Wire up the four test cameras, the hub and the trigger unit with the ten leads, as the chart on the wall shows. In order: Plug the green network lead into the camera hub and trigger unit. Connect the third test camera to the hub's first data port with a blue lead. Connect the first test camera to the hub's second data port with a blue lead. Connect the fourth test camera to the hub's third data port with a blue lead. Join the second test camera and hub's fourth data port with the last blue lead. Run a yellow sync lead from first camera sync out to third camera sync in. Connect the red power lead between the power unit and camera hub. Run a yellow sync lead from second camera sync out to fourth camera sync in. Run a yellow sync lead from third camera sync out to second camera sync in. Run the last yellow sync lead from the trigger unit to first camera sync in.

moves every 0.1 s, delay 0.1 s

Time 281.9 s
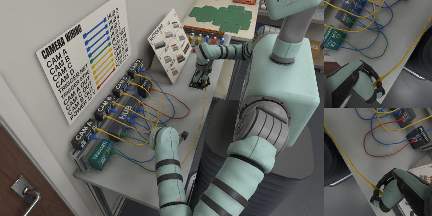C546 R557683469565576494425565509000t515531589i516546591m506537553e610655505 L512683349554576464564435458000t514469589i516453591m505463553e517638281

R473470477498485506500 L484472511505516504500
R472478473498485508500e454492499 L484479511506516505500
R474482471498486509500 L484482510507515506500
R478485472498487509500 L484485510507514507500
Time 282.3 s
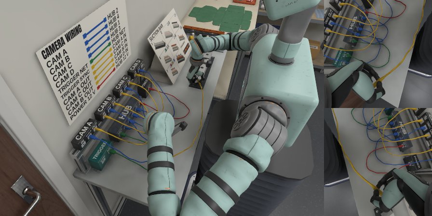C546 R545672460557582507419557490000t515531589i516546591m506537553e590644512 L504672353539582459555443439000t514469589i516453591m505463553e509632284

R481488474499487509500 L483489510507515507500e500513508
R481491477499488509500 L481491510508515507500
R479493480498489508500e477504487 L480492510508514508500
R478494483499490507500 L479493510507514508500
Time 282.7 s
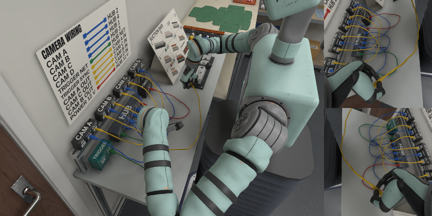C546 R535668450544588516416547473000t515531589i516546591m506537553e575646506 L495668358521590462544457421000t514469589i516453591m505463553e509637287

R478495486499491507500 L478495509507515507500
R478496487499491507500 L477496509508515507500e506522512
R478497487499491507500 L478496509508515508500e505523514
R478497487499491507500 L478496509507515508500e504520515
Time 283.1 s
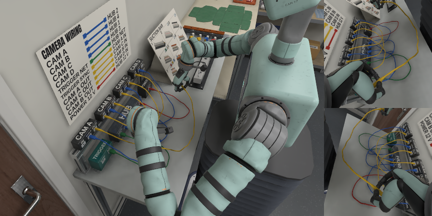C546 R524667444532592520416538460000t515531589i516546591m506537553e567648500 L484666363503595470529471409000t514469589i516453591m505463553e511645291

R478497487499491507500e488507485 L477496509507514508500e502518516
R478496488500491507500e488505486 L477495509507515508500e501516517
R478497488500491507500 L478496510507515507500e500515518
R479497488499490506500 L477496510507515507500
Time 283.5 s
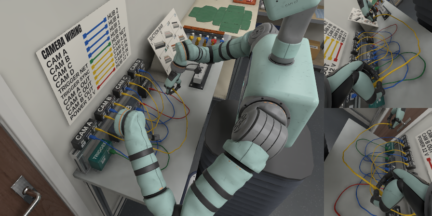C546 R513666438520595524420530449000t515531589i516546591m506537553e561652492 L473665367487598482509483402000t514469589i516453591m505463553e512653298

R479497488499490506500 L477496509507515508500
R478497487499491507500 L478496509506515508500
R478497487499491507500 L477496509506516508500
R479497488500490507500 L477496509506516507500e493505521
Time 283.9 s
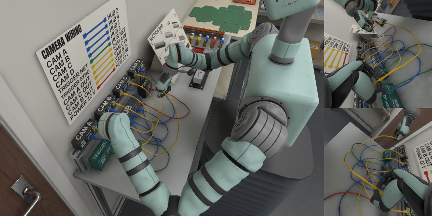C546 R502665432509597524426522437000t515531589i516546591m506537553e557657483 L462664372475597497487493401000t514469589i516453591m505463553e510656305

R479497489500491507500e493507478 L478496509506515507500
R483497491499493505500 L482497507505512506500
R488498493499494504500 L487497505503508504500
R495498497 L494497503502504503500
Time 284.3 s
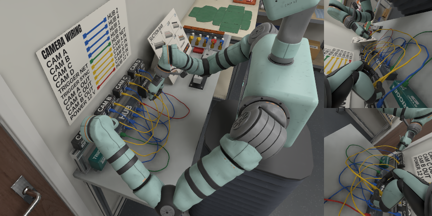C546 R493664428498597524433517428000t515531590i516546591m506537553e553659475 L452663375468594511467500406000t514469589i516453591m505463553e507657313

R500498500
R502498500500500501500
hold
hold
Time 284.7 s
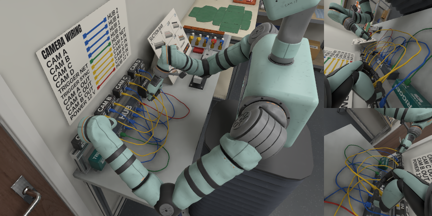C546 R492664427496597524434515427000t515531590i516546591m506537553e553659473 L451663376466593513465500406000t514469589i516453591m505463553e506657315

B500501501
B500504509
B500508524
B500513541
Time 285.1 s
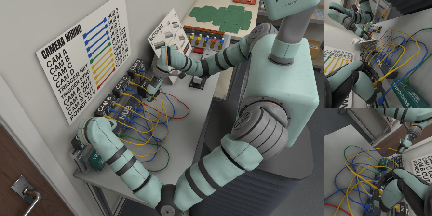C546 R491664425495597524435515425000t515531589i516546591m506537553e552659472 L451663373466593512467500406000t514469589i516453591m505463553e507657313

B500518554
B501522561
B501523565
B500522563
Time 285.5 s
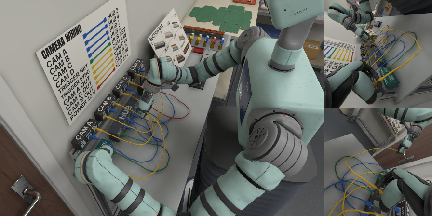C546 R483664399491597523449515415000t515531589i516546591m506537553e537659459 L452663341464593506483500401000t514469589i516453591m505463553e517657294

B500519556
Rt503517491i504483486 B500515544
B500510529
B500505513
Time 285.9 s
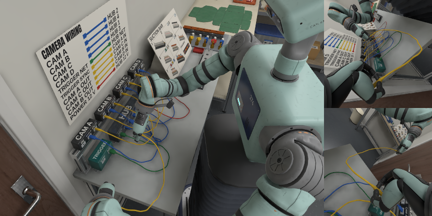C546 R480664375488597522463516409000t515530590i516546591m506537553e523659441 L459663313464593501499501400000t514469589i516453591m505463553e531657276

hold
hold
hold
hold
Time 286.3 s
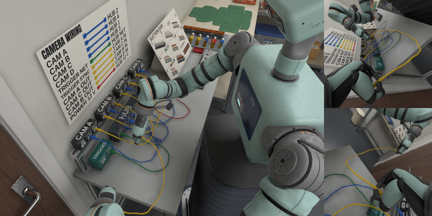C546 R480664374488597521464515408000t515531590i516546591m506537553e521659438 L459663312464593500500500400000t514469589i516453591m505463553e533657273

hold
R496498498
R489499496
R479499492 L501498502
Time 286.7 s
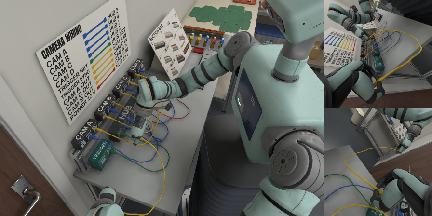C546 R479664373488597521464516408000t515531590i516546591m506537553e521659438 L459663311464593500500500400000t514469589i516453591m505463553e533657273

R470499488500501500500e483482491
R462499484e479476489
R457500482499501501500e479473486 L501499501
R460509483e482474488
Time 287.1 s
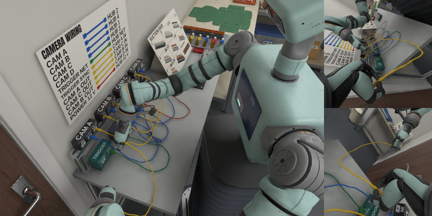C546 R464665367489597522463516409000t516530590i516546591m506537553e514652433 L459663311464593500500500400000t514469589i516453591m505463553e533657273

R466518486e485476493 L502498502
R478528493499501502500e493488497
R490536499e502504498
R497539501
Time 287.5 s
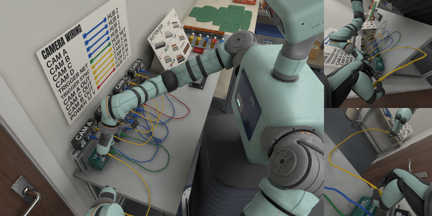C546 R451675361489597522462516409000t516530590i516546591m506537553e508642429 L459663312464593500500500400000t514469589i516453591m505463553e533657273

R500540502
R501536504
R502531508
R503524512
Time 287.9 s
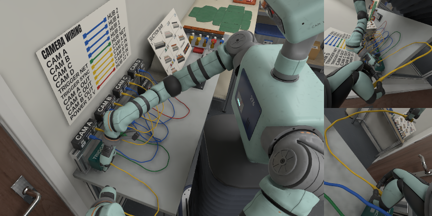C546 R450692362488597521462516409000t516530590i516546591m506537553e512648428 L459663312464593500500500400000t514469589i516453591m505463553e533657273

R503518514
R501513510
R499509505
R500504502t502519487i504482487
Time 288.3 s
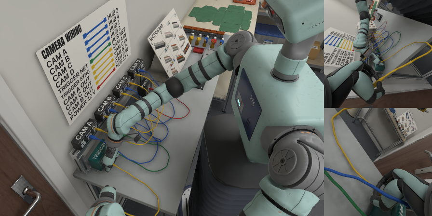C546 R450701367488597521462515409000t516530590i516546591m506537553e514652431 L459663312464593500500500400000t514469589i516453591m505463553e533657273

R501500501
hold
hold
hold
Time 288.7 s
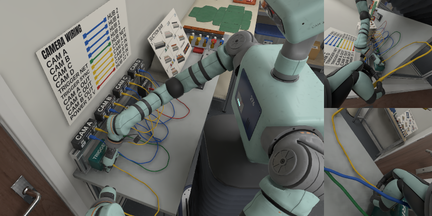C546 R450702367488597521462515409000t516531590i516546591m506537553e515652430 L459663312464593500500500400000t514469589i516453591m505463553e533657273

hold
R500499501500498500500
R498500501500495500500
R497501501500494500500
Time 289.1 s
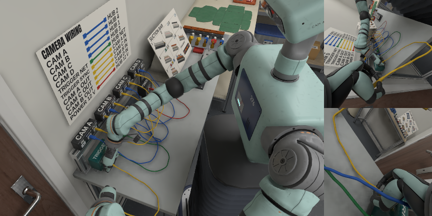C546 R450702367488597521464515408000t516531590i516546592m506537553e514652430 L459663312464593500500500400000t514469589i516453591m505463553e533657273

R498501502500495500500
R500499502500497500500
R500498501
hold
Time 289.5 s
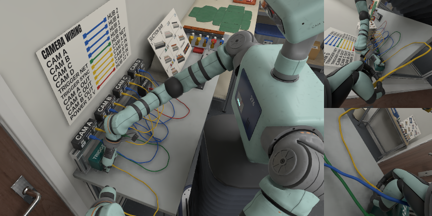C546 R449703367486597521470516406000t516531590i516546592m506537553e514651429 L459663312464593500500500400000t514469589i516453591m505463553e533657273

hold
R501499501500501500500
R500499502
R499498502500501500500
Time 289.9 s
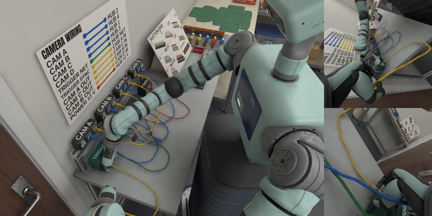C546 R448703367486597521469516406000t516531590i516546592m506537553e514651429 L459663312464593500500500400000t514469589i516453591m505463553e533657273

R499498502
R500497502
R500496502
R500496501
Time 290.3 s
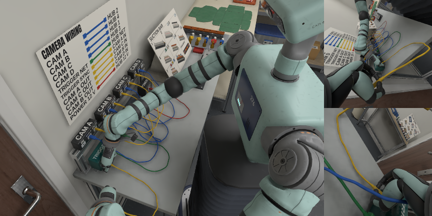C546 R448702368486597521468516407000t516531590i516546592m506537553e513651429 L459663312464593500500500400000t514469589i516453591m505463553e533657273

R501496501
R501495501
R501494501t502520487i505481486
R501494501
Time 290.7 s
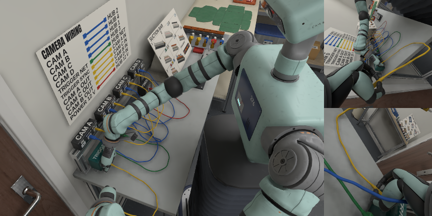C546 R448701367486597521468516407000t516531590i516546592m506537553e513650429 L459663312464593500500500400000t514469589i516453591m505463553e533657273

R501494501
R501494501
R501494501i505480485
hold
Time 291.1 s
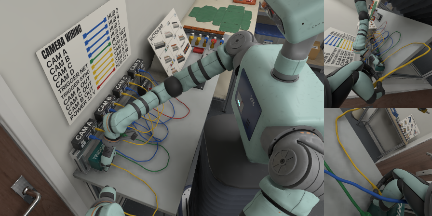C546 R448700367487597521468516407000t516531591i515546592m506537553e513650430 L459663312464593500500500400000t514469589i516453591m505463553e533657273

hold
hold
hold
hold
R499497502500498501500
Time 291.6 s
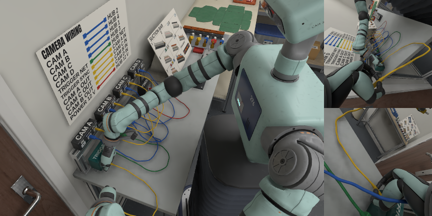C546 R448700367487597521468516407000t516531591i515546593m506537553e513650430 L459663312464593500500500400000t514469589i516453591m505463553e533657273

R497497503500496502500
R496497503501496503500
R496497504502497504500
R495498504501498505500
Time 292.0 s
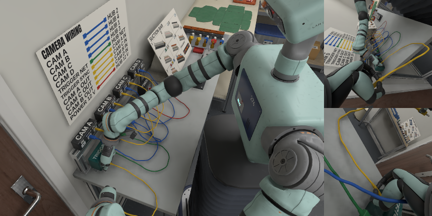C546 R447700368483596521472516405000t517531591i515546593m506537553e513650430 L460663312464593500500500400000t514469589i516453591m505463553e533657273

R494498504501500505500
R493498505502500504500
R492498506501500504500
hold
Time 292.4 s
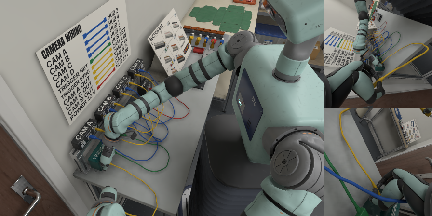C546 R445699368477595522473516405000t519531590i515547593m506537553e513650430 L460663311463593500500500400000t514469589i516453591m505463553e533657274

hold
R495499505
hold
hold
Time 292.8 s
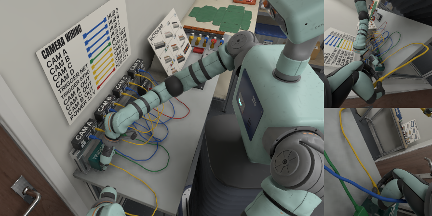C546 R445699368474594522472515405000t521532590i515547593m506537553e513650431 L460663311463593500500500400000t514469589i516453591m505463553e533657274

R499499503t499519487
R502498502t498514492i503485489m500500502
R502498501t496504497i501496495m500499506
R502498501500501500500t495496500i499504498m499500507
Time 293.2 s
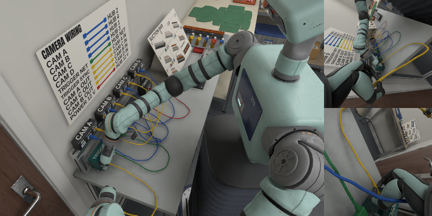C546 R445699368474594523472515405000t520531590i516547593m506537554e513650431 L459663312464593500500500400000t514469589i516453591m505463553e533657274

R505498501500504500500t495495500i499506499m499501506
R509498499500506500500t494495501m500500504
R511498498500507500500m500499503
R511499498500507500500t498502500i500497500m500499502
